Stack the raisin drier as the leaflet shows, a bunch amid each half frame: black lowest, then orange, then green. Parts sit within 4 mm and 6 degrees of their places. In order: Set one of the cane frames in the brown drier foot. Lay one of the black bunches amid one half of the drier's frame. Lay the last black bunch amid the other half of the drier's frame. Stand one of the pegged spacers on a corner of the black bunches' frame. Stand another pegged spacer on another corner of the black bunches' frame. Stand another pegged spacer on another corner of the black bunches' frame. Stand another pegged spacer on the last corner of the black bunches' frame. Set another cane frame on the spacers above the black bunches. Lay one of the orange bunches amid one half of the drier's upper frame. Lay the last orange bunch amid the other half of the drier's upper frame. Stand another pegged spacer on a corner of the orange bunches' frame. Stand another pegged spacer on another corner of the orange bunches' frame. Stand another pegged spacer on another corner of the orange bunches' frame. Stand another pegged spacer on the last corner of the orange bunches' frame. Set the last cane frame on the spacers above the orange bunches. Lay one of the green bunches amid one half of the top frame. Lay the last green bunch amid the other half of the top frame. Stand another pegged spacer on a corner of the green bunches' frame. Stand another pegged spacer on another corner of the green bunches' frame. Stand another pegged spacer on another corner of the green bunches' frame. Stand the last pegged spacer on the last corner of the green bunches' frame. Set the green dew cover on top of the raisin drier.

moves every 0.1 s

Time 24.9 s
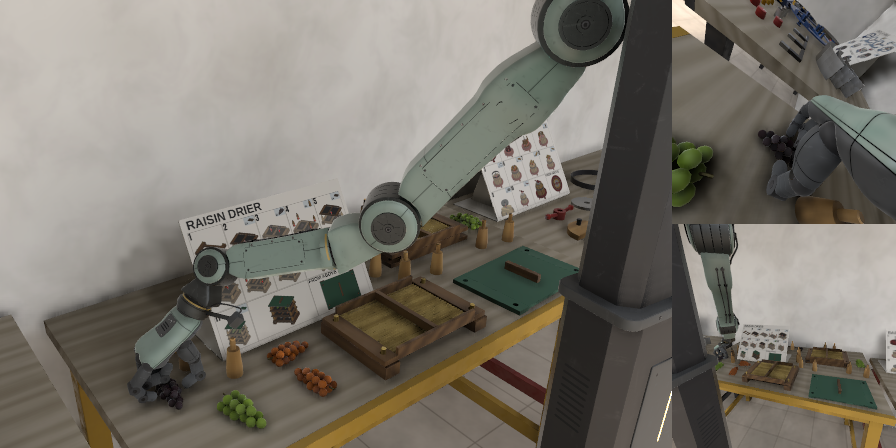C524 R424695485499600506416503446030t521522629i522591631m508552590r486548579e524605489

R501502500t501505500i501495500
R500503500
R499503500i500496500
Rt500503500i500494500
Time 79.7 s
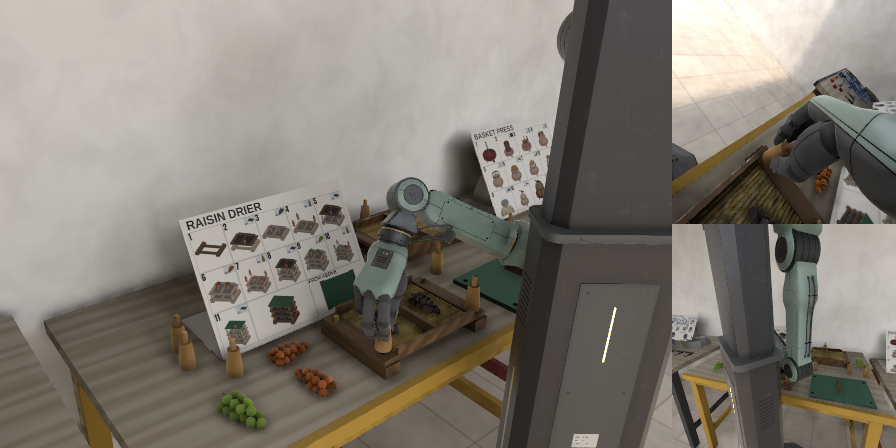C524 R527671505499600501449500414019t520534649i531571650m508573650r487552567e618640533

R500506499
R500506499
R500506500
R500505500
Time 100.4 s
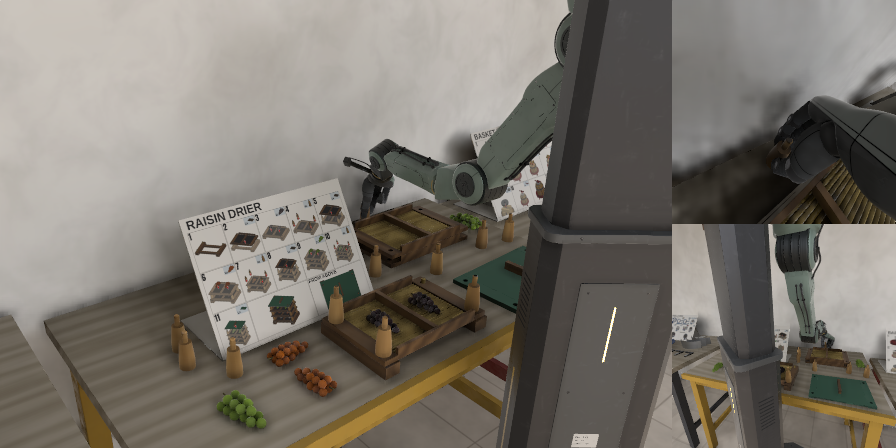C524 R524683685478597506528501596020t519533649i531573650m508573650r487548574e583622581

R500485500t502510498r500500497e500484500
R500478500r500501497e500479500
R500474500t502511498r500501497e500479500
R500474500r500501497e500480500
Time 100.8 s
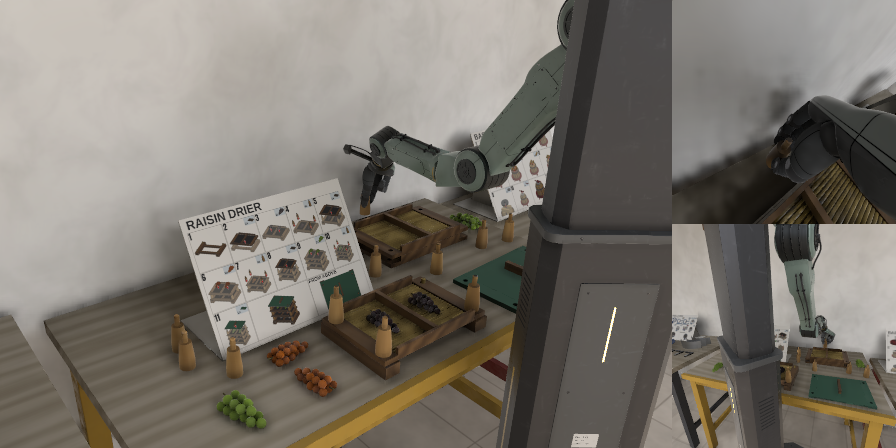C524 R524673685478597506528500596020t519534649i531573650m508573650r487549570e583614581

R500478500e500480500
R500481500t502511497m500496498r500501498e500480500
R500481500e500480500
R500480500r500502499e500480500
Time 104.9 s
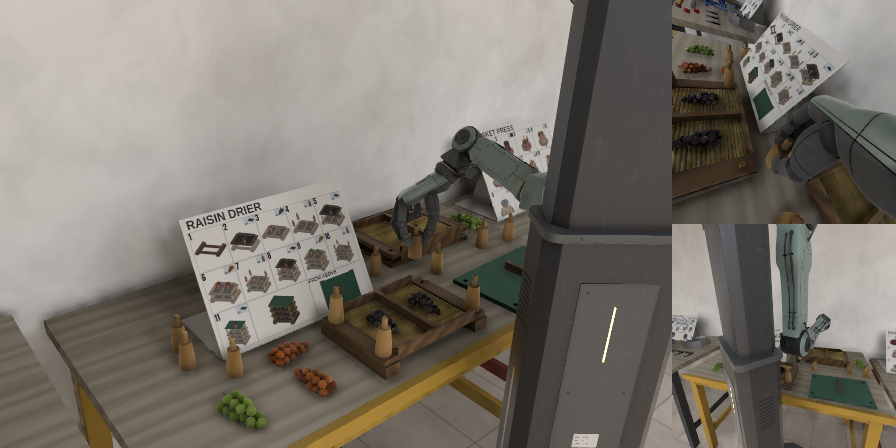C524 R551662588500598478400500501020t519534648i531573650m508573649r487552568e618612530

R508506470499483499500
R507506475499485500500
R505508482499489500500
R503510490499494500500
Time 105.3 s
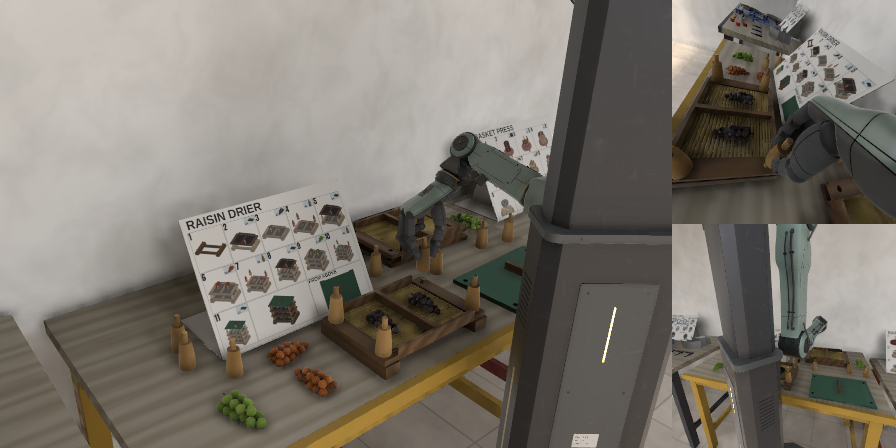C524 R555665577505598479402500479020t519534648i531573650m508573649r487552568e620612527

R502509496499497499500
R501506499
R500503500
hold
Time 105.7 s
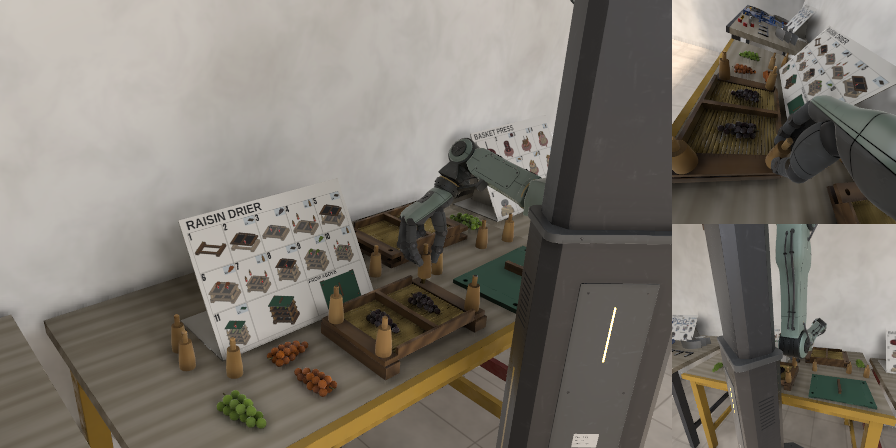C524 R555668576506597478403501476020t519534648i531573650m508573649r487552568e620612527

hold
hold
R499501501
R499503501
R500504501
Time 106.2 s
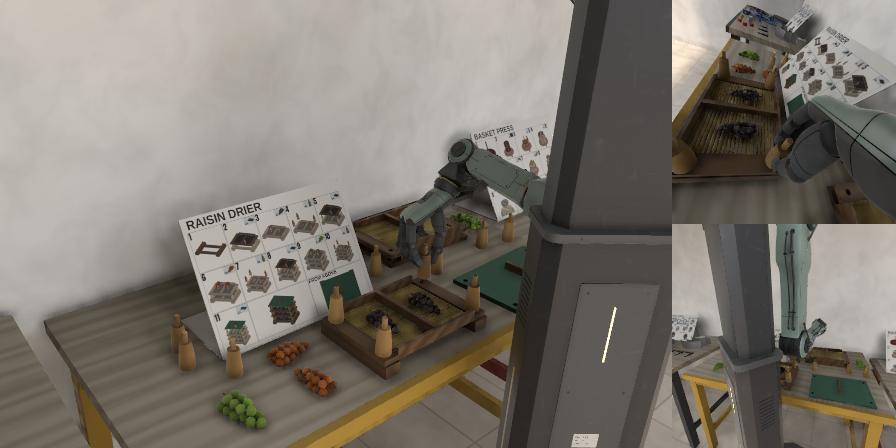C524 R555669577506597478403501476020t519534648i531573650m508573649r487552568e620612528

R500505501
R500505500
R500505500
R500505499
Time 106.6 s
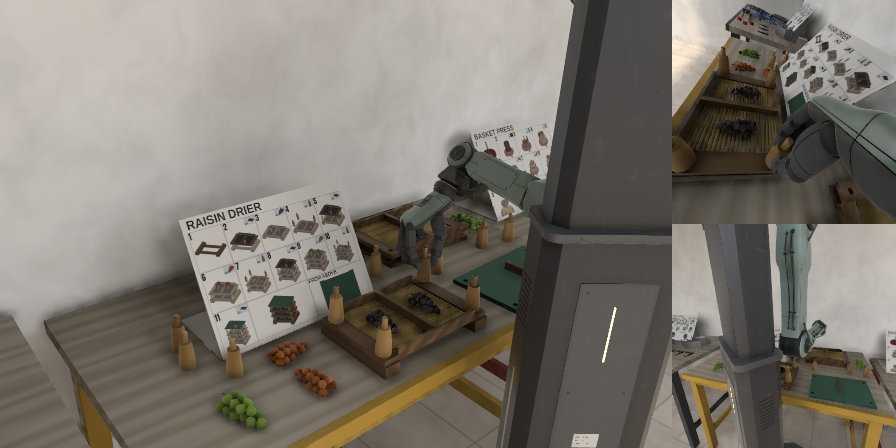C524 R555671577506597478403501476020t519534648i531573650m508573649r487552568e619612528

R500506500
R501506500
R500503500i499491497m500497499
hold
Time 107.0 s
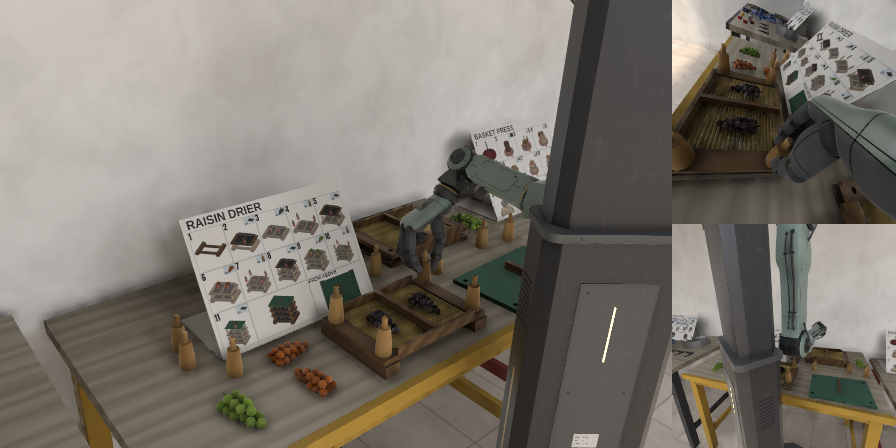C524 R555673577506597478403501476020t519534648i531572650m508573649r487552568e619612528

hold
Rt502512497
Rt501505499i499496499m500499500
R500500500t500499500i500501500m500501500
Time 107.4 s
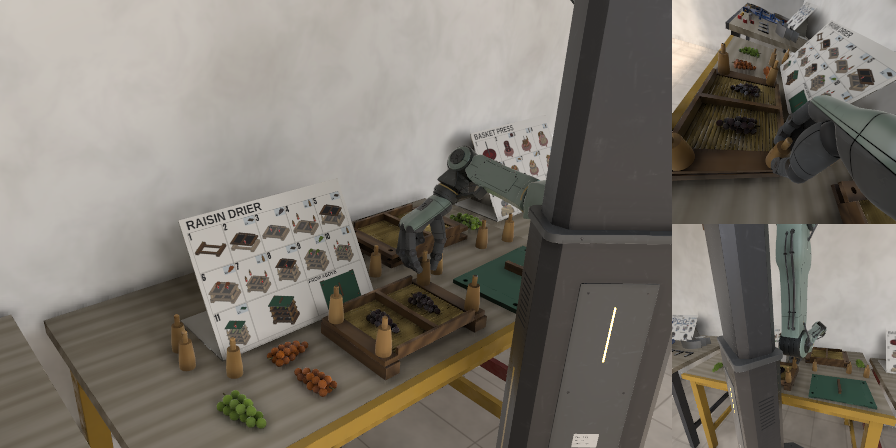C524 R555673577506597478403501476021t519533649i531573650m508573650r487552568e619612528

hold
Ri500501500m500501500
Rt500499500i500501500m500501500
Rt500498500i500502500m500502500
R500498500t500494500i500506500m500507500r500499502
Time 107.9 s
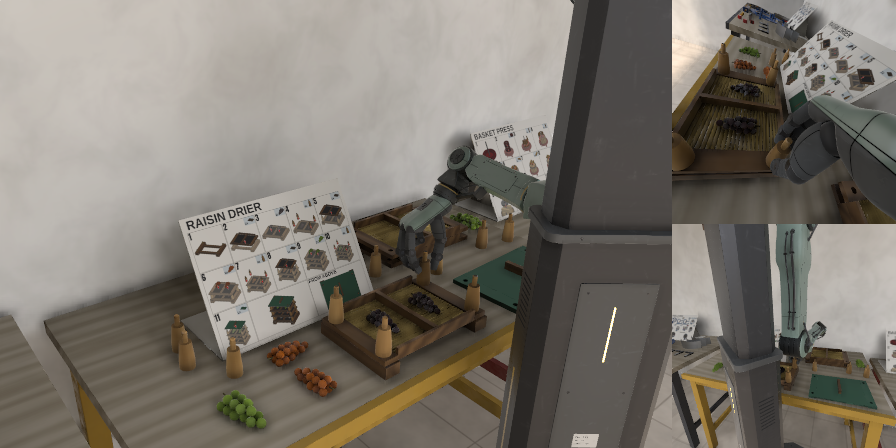C524 R555673577506597478403501476025t519531649i532575650m508575650r487552568e619612528

R499489500t500493500i499510500m500509500r500498506
R499478501500501501500t500496500m500508500r500499506
R500467506501506501500t501500500r500499507
R500463512501512500500t500502500r500499506
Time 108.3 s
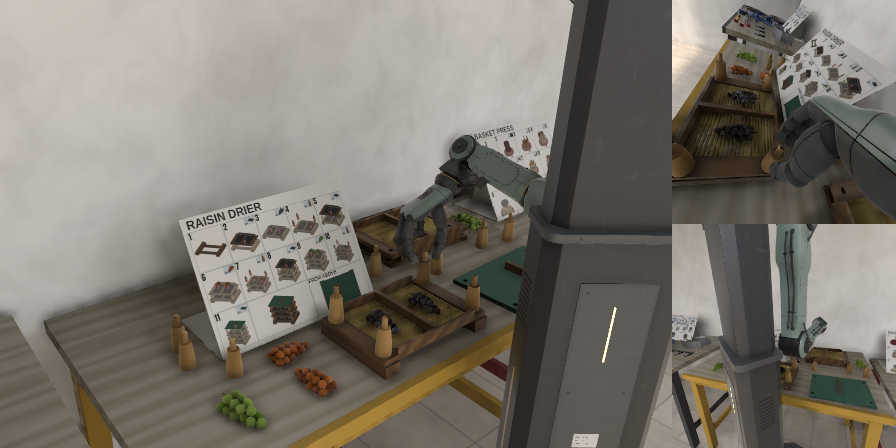C524 R555664578504598479402500480040t519526649i531584650m508584650r487550575e620612527

R500470516501516500500t500502500
R501480519501518500500
R501488519501519500500r500500501
R500493519502519500500
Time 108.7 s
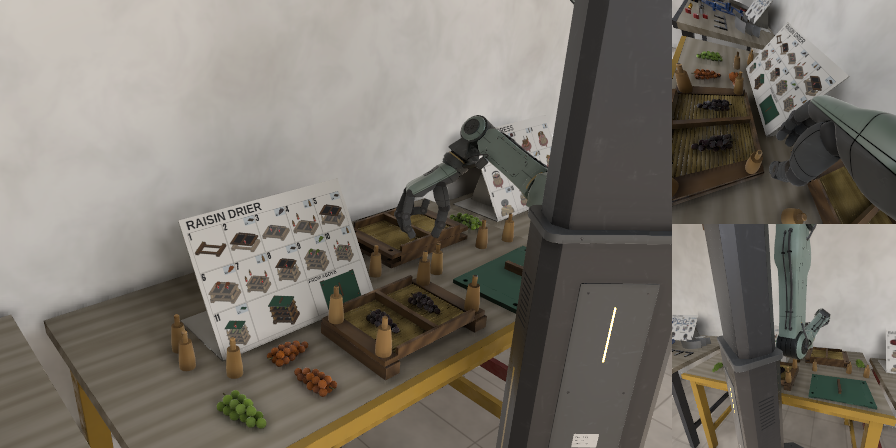C524 R554654585499598480400500506038t519527649i531585650m508585650r487549579e620612525

R500496519502519499500
R501498519502519499500
R501500519502519500500
R501501519502519500500
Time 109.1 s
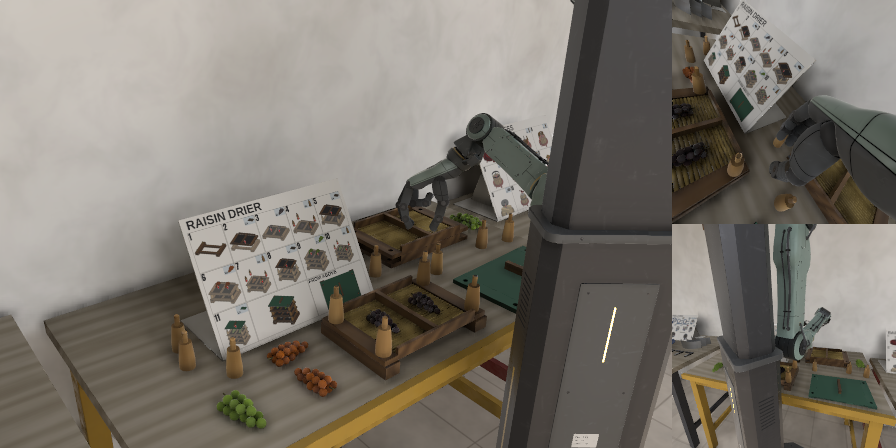C524 R554653594494598483406500535038t519527649i531585650m508585650r487549579e621612522

R502503518502519499500
R501503518502519499500
R500504518502519499500
R500505518502519499500
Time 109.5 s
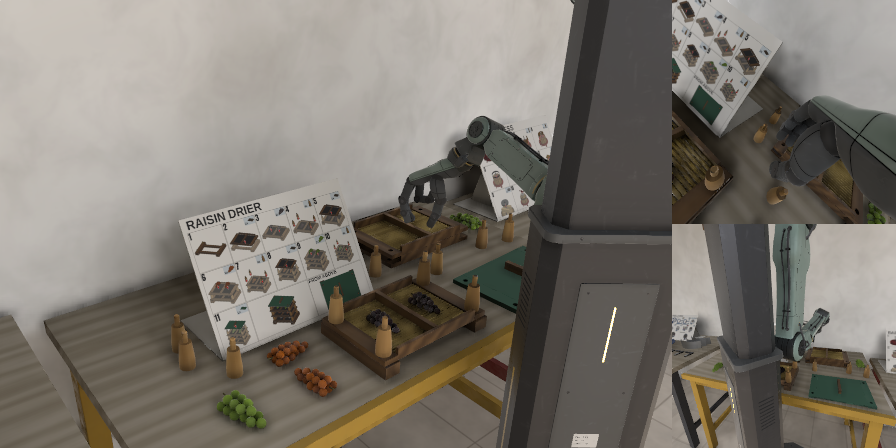C524 R554654602491599487420501560038t519527649i531585650m508585650r487549579e623611520

R499505518502519499500
R499504519502519498500
R499504519502519498500
R499504519502519498500
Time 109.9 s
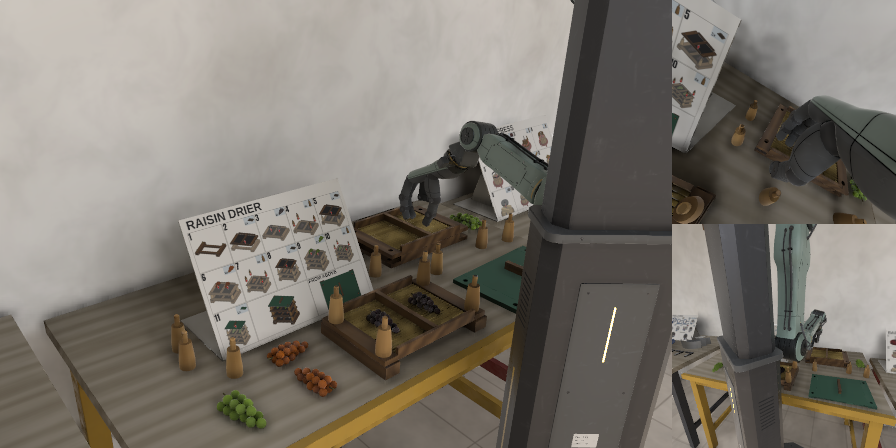C524 R553656611490599492441501581038t519527649i531585650m508585650r487549579e623611521

R499504519502519498500
R499504518502519498500
R500504518501519498500
R500503519501519498500
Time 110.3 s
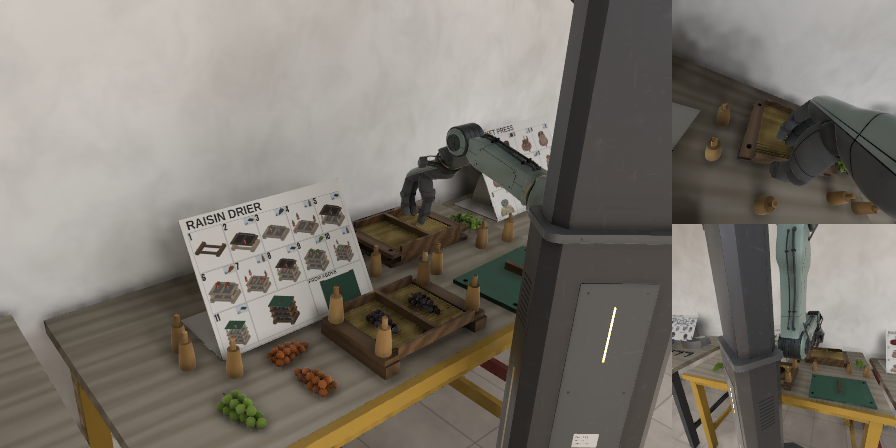C524 R553658619491599496467501594038t519527649i531585650m508585650r487549579e622612525

R500504519501518498500
R500504518501518498500
R499504518501519498500
R499504519501519498500
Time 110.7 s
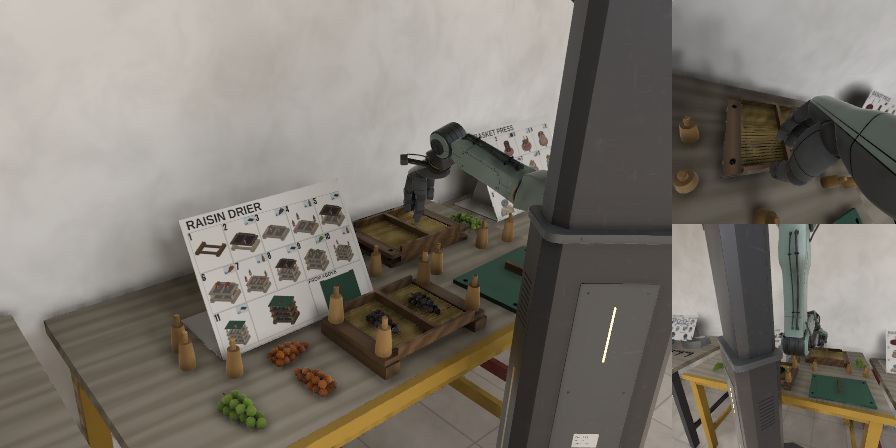C524 R553660628493600499495500600038t519527649i531585650m508585650r487549579e618612532

R499504519500519498500
R499504519500519498500
R499504519500519498500
R499504519500518498500
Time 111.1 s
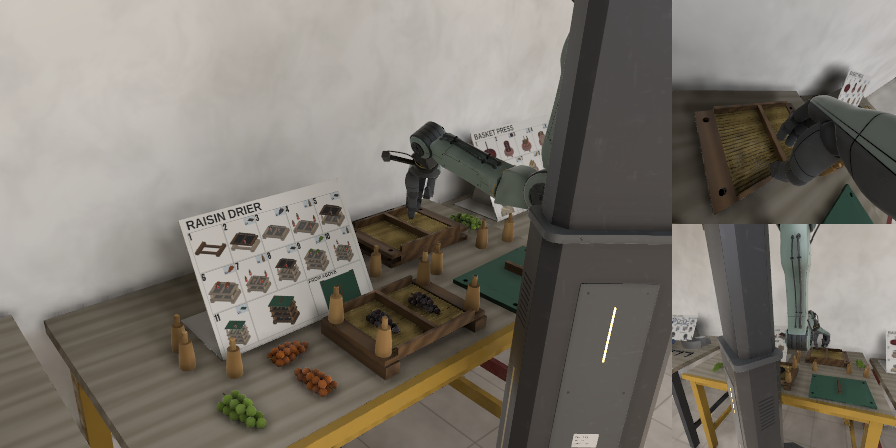C524 R552662637495600501525500597038t519527649i531585650m508585650r487549579e610612541

R499504519500518498500
R499504519499519498500
R499505519499519498500
R500506519499519498500
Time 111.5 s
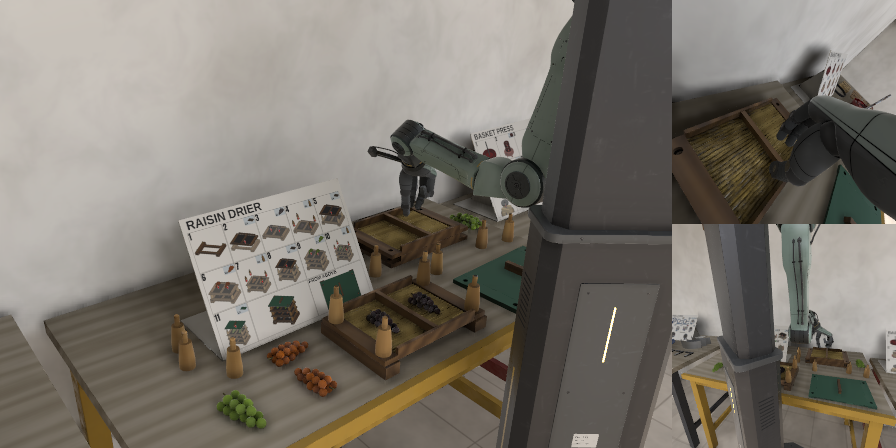C524 R552664646498600501551501586038t519527649i531585650m508585650r487549579e600610552

R500506518499519498500
R500506518499518498500
R499507518499517499500
R499508516500515499500
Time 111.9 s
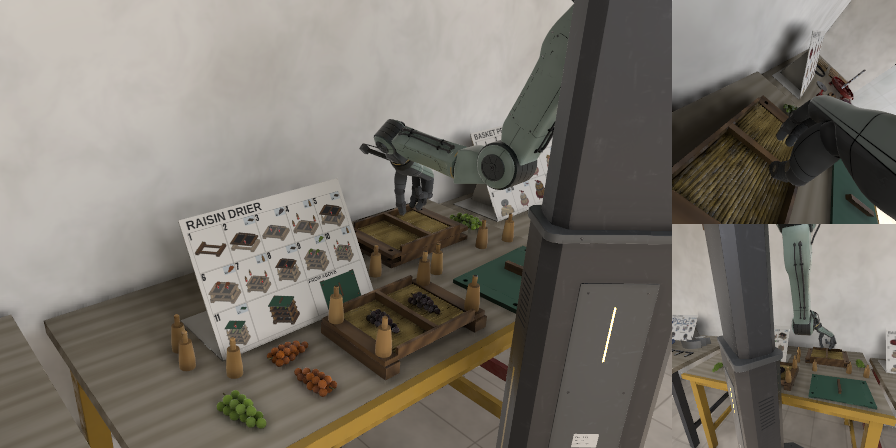C524 R552667655500600499573501568038t519527649i531585650m508585650r487549579e590604564

R500510509500509499500
R501510503
R501506500500501500500
hold
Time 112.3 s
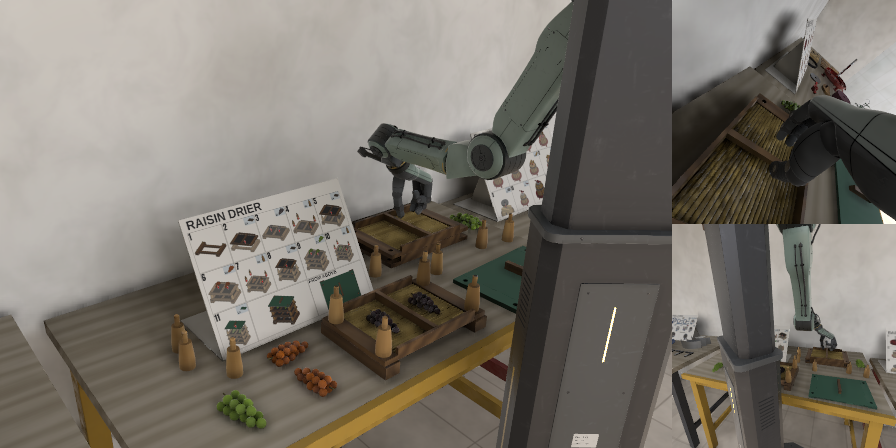C524 R552671657501600499579500562038t519527649i531585650m508585650r487549579e587602568

hold
hold
R499508501t500502500i500497500m500499500
R500515501t500505500i500495500m500496500
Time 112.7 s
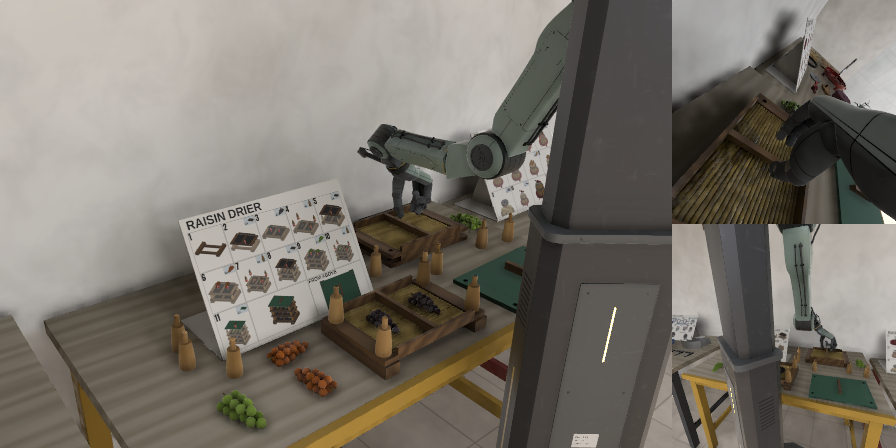C524 R552672657501600499579500562037t519528649i531584650m508585650r487549579e587601569

R500518501
R500517501500499500500t500501500i500499500m500499500
R499513501t500505499i500497499m500498499r500500499
R499509501500500500500t500499500i500499500m500501500r500499500
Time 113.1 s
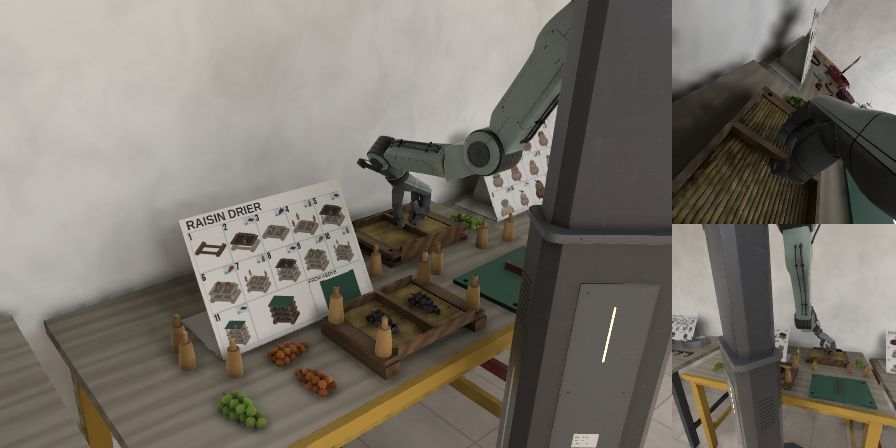C524 R552680658501600499578500562029t520532648i531580650m508581649r487549579e585600571

R500506500t500504500i500497500m500498500
R500504500t501507498i500496499m500496499r500500497
Rt500499500i500501500m500500501r500500501
Rm500500501r500500501
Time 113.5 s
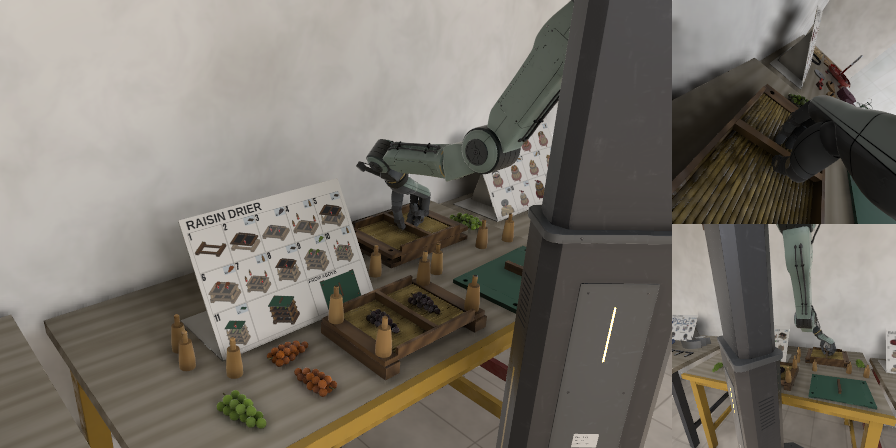C524 R552682658501600499578500562021t520537647i531576649m508579649r487548578e585600571

hold
hold
Rt500502500i500496500m500497500
Rt500504500i500495500m500495500
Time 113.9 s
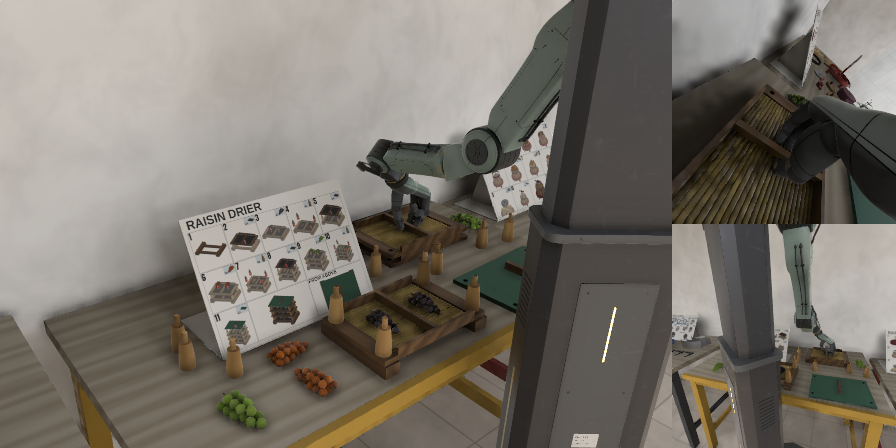C524 R552681658501600499578500562025t520533648i531577650m508578650r487548579e585600571

Rt500504500i500495500m500495500
Rt500504500i500495500m500494500
Rt500503500i500495500m500494500
Rt500503501i500495500m500494500
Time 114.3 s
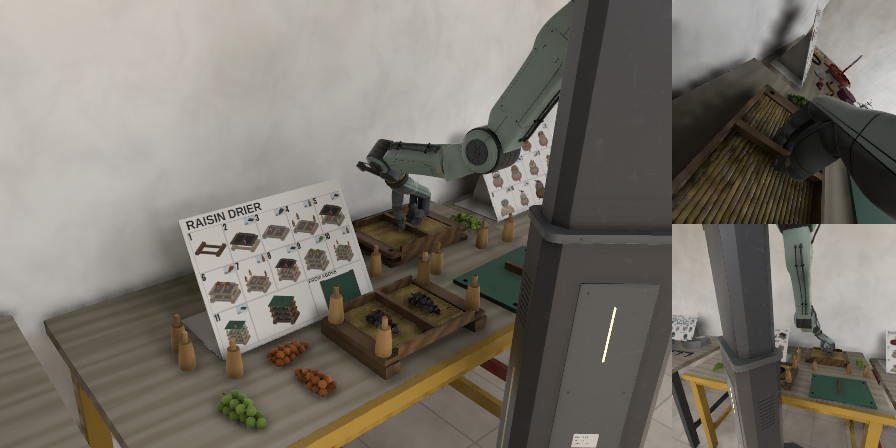C524 R552681658501600499578500562013t520538648i531571650m508570650r487548579e585600571

Rt500503501i500494500m500494500
Rt500504500i500494500m500497500
Rt500502499i500498499
Rt500509497i499497498m500496497r500500499
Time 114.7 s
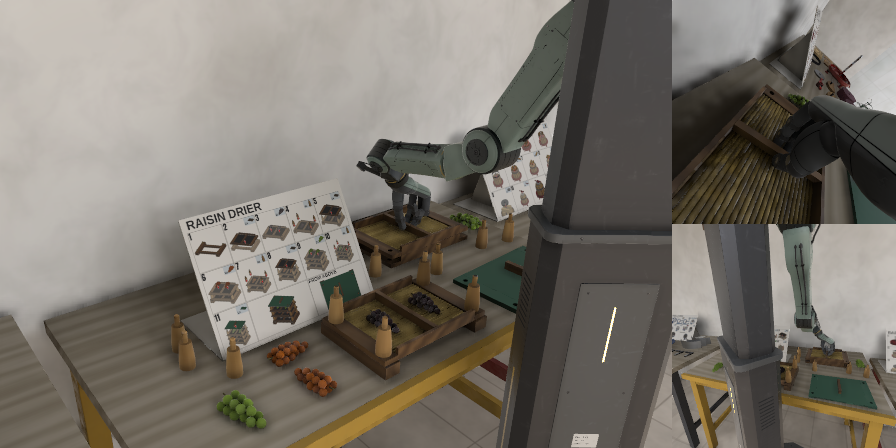C524 R552681658501600499578500562009t520539649i531568650m508568651r487548579e585600571

Rt501515495i498494497m499493496r500500497
Rt502520494i498491497m499491496r500500496
Rt502518494r500500496
Rr500500497
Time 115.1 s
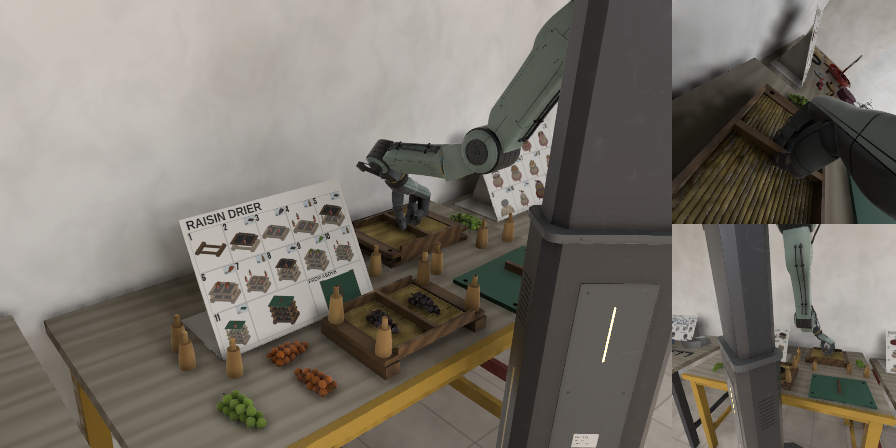C524 R552682658501600499578500562007t520541648i531567650m508567650r487548575e585600571

Rr500500497
Rr500500497
Rr500501497
R501494500r500501497
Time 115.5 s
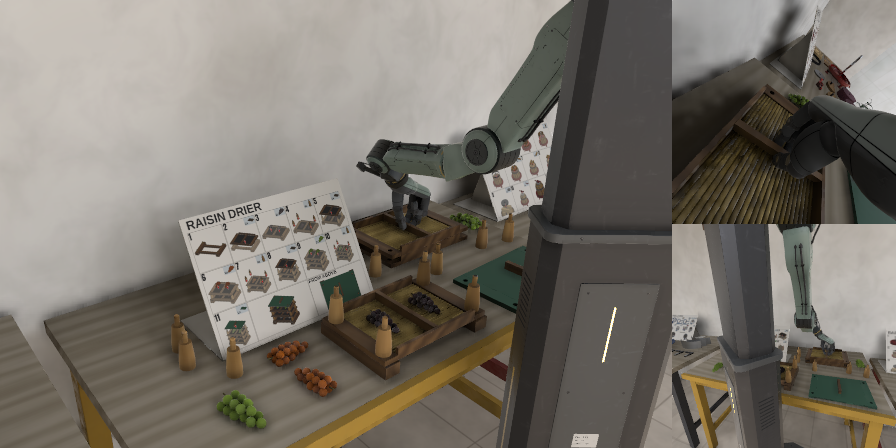C524 R552681658501600499578500562007t520541648i531567650m508567650r487549571e585600571

R501484499
R504474496500499500500r500501498
R508468491500498500500
R512465487500497500500
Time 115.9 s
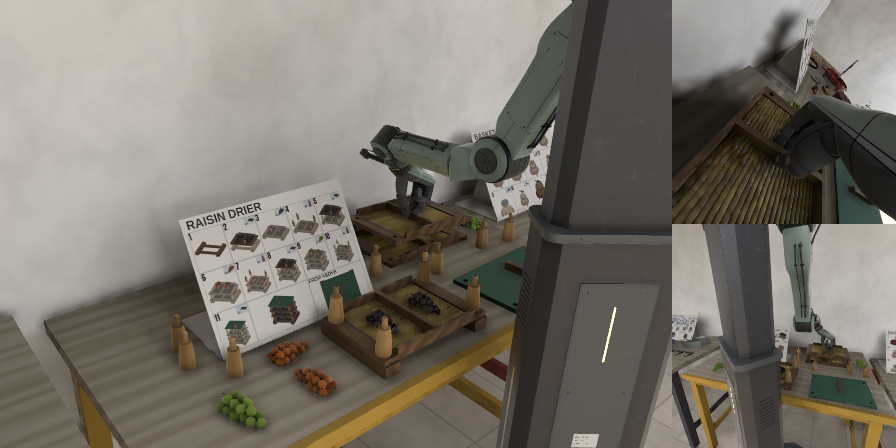C524 R554670655501600499577500564007t520541648i531567650m508567650r487550569e589603567

R515463485500497500500r499502499
R516462483500497500500
R516463483499497500500
R516466484499497500500
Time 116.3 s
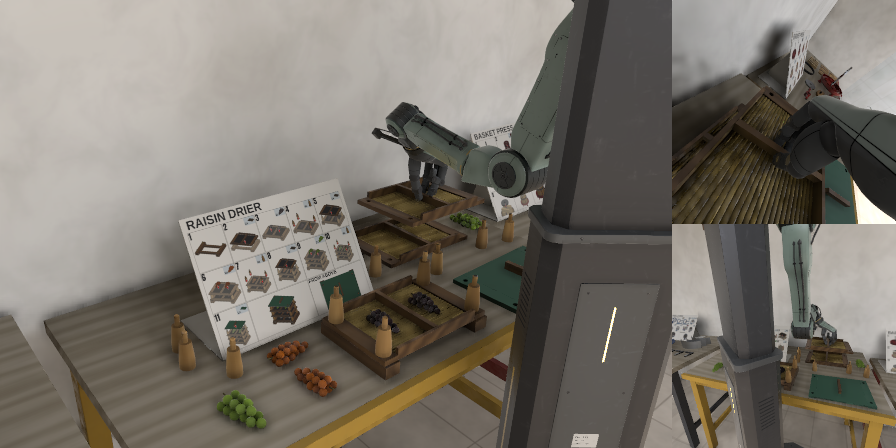C524 R561653648500600499574501567007t520542648i531567650m508567650r486552568e597608558

R511475489500498499500
R506485494500498499500
R502493498
hold
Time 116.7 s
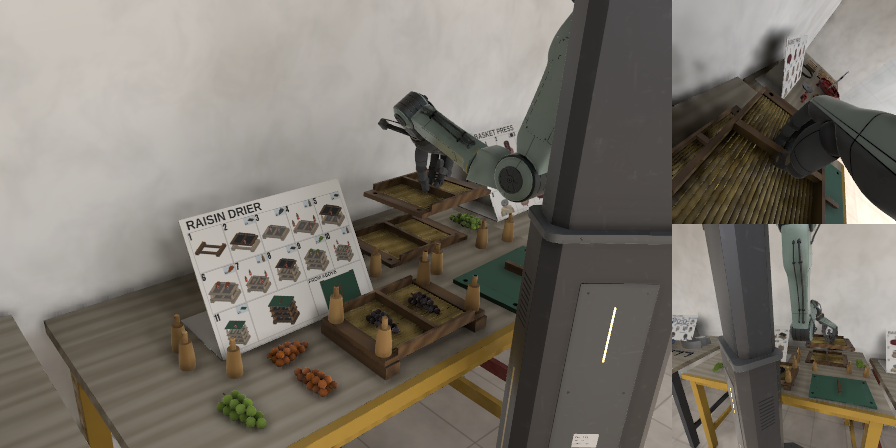C524 R564647645501600499572500569007t520542648i531567650m508567650r486552568e599609554

hold
hold
hold
B497500497
B490500492
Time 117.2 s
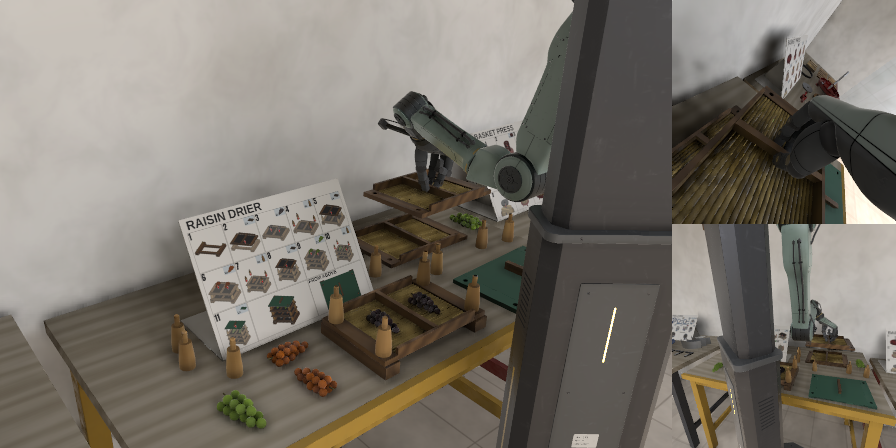C524 R564648645501600499573500569007t520542648i531567650m508567650r486552568e599609554

B483500486
B476500480
R501498497 B469501474
B462501468
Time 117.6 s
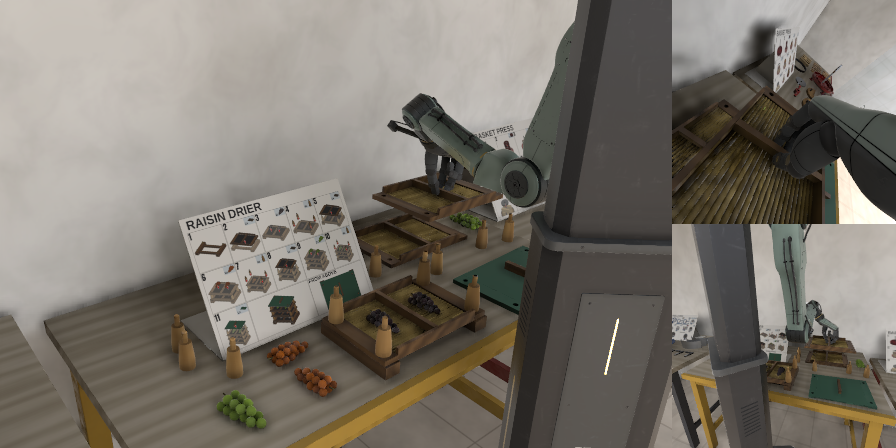C524 R572648638501600499577500564007t520542648i531567650m508567650r486552568e601609545

R501499499 B456501465
B451502461
B447502456
B444502454
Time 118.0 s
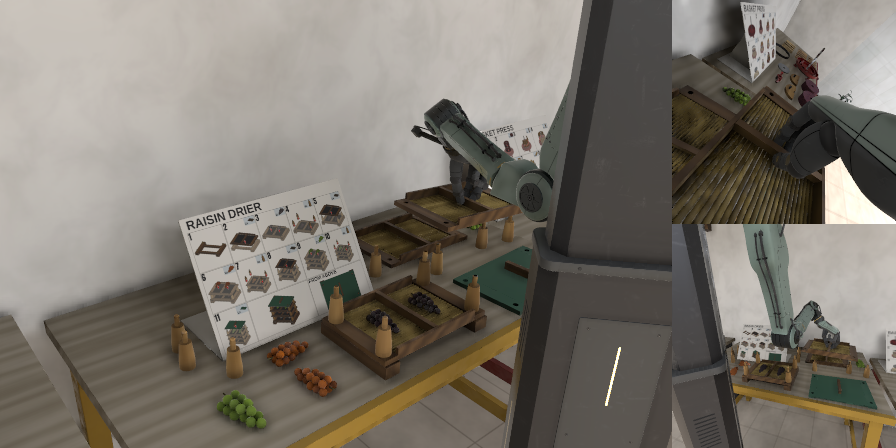C524 R586648621501600499584500555007t520542648i531567650m508567650r486552568e604609525

B441503451
R500499500 B438503449
B437503450
B437503449
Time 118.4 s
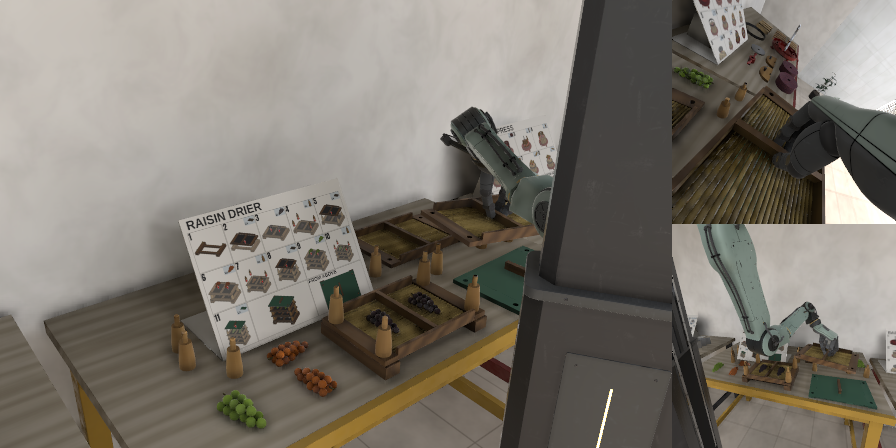C524 R601648598500600499591500541007t520542648i531567650m508567650r486552568e604609500

B438503449
B439503451
B442503453
B445503455
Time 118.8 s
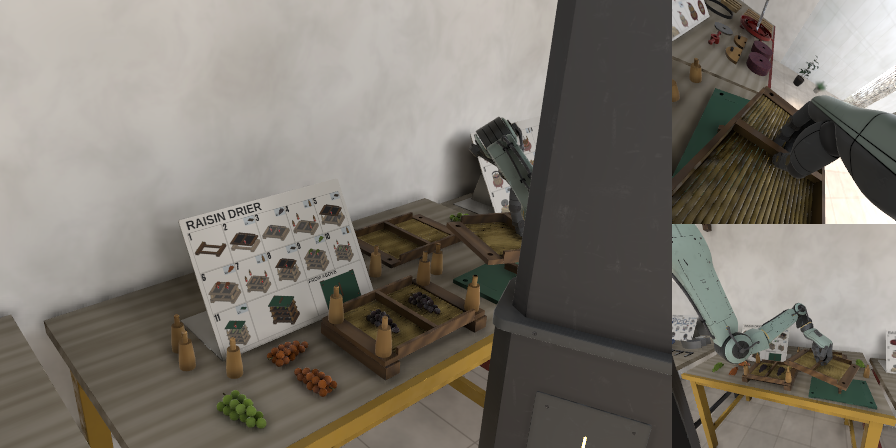C524 R612647572500600499596500527007t520542648i531567650m508567650r486552568e600609476

B449502459
B454502464
B460502468
B466502473
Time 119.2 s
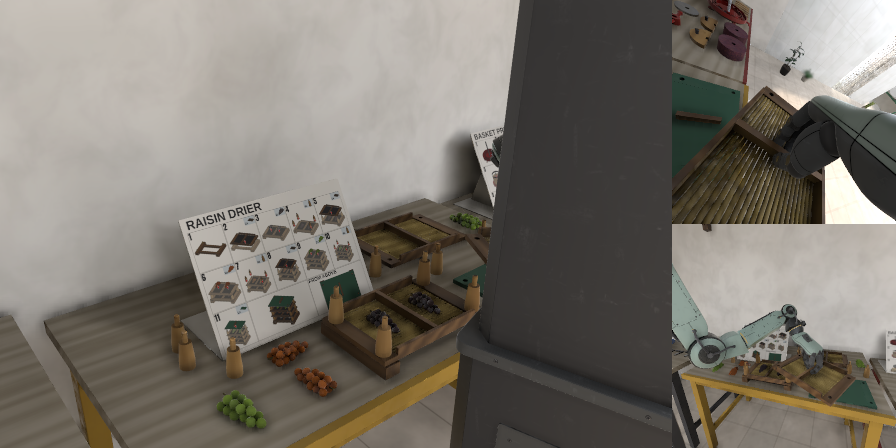C524 R618647552500600499599500515007t520542648i531567650m508567650r486552568e595609457

B472501479
R500500501 B479501485
R499500501 B487501490
B494501495
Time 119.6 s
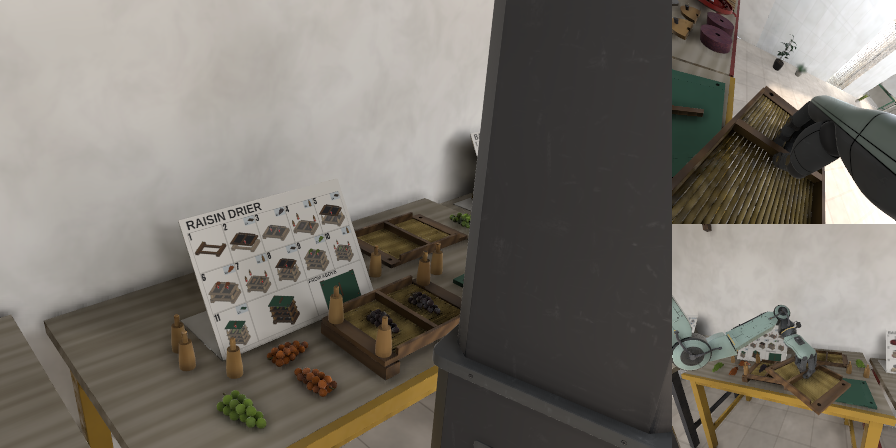C524 R618647542500600499599500510007t520542648i531567650m508567650r486552568e591609449

Rt501516495m499491495 B499501502
B501501510
B501501521
R499499500 B500501532
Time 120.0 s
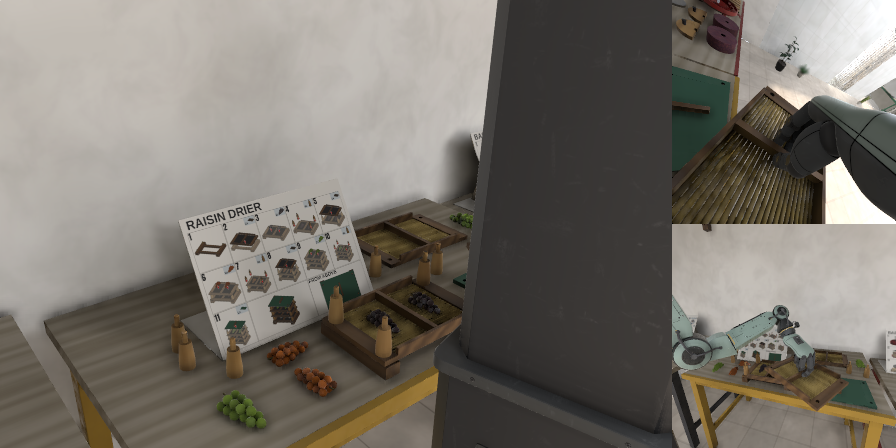C524 R614648544500600499599500513007t520541648i531567650m508567650r486552568e589609449

R498499500 B500501542
R498499500 B500501549
B500501555
B500501560
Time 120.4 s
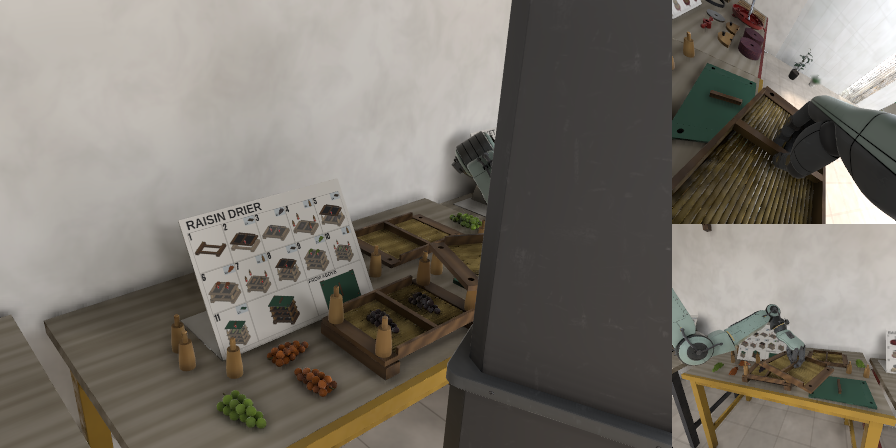C524 R593648547500600499596500528007t520541648i531567650m508567650r486552568e583609451

B500501562
R499499499 B499501562
B499501561
B499501559
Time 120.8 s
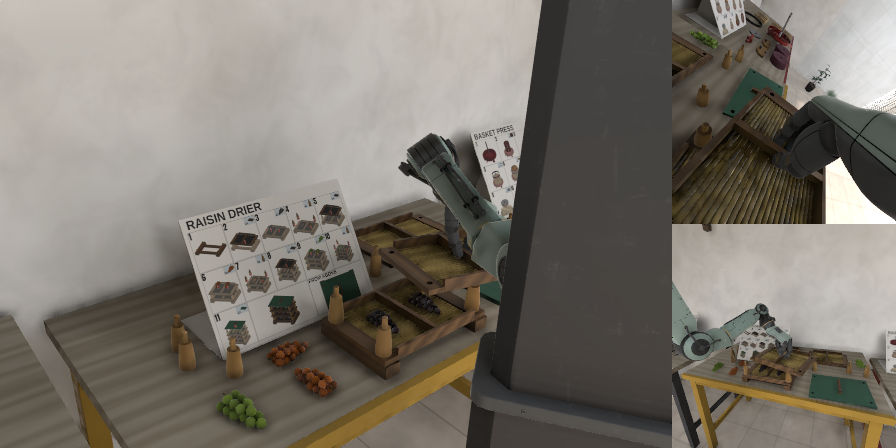C524 R566648547501600499589500545007t520541648i531567650m508567650r486552568e574609451

B500501553
B500501546
B499501537
B499501528
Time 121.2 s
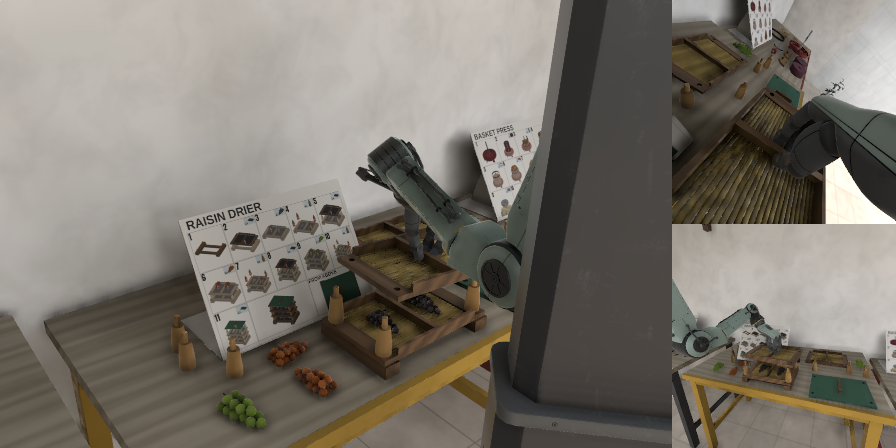C524 R546648544501600499582500558007t520541648i531567650m508567650r486552568e568609449

R501499500 B499501519
B500501508
R502499501
hold
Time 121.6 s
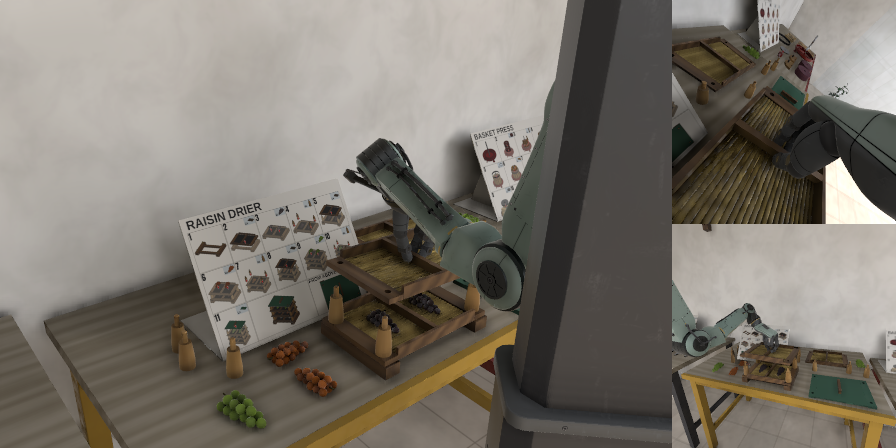C524 R541647543501600499580500561007t520541648i531567650m508567650r486552568e566609449

hold
hold
hold
hold
